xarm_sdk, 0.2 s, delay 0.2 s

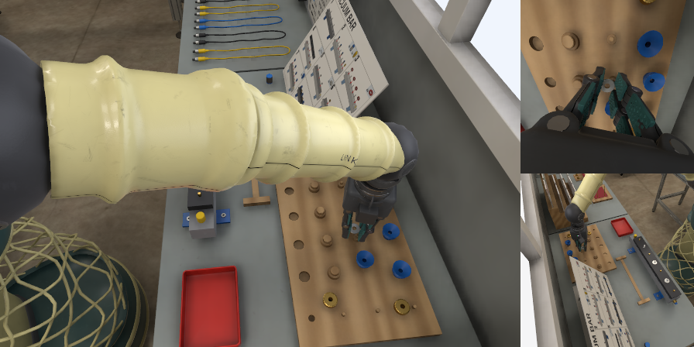R 813 -511 53, 0 0 -100, 68 -73 0, 19. Camera 485 -692 668, 31 52 -80, 84 -54 -3
arm.set_servo_cartesian([813.2, -511.2, 52.7, -179.9, -0.1, 42.9])
arm.set_gripper_position(148)

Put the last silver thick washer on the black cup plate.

arm.set_servo_cartesian([762.3, -444.4, 82.9, -180.0, 0.1, 45.6])
arm.set_gripper_position(0)
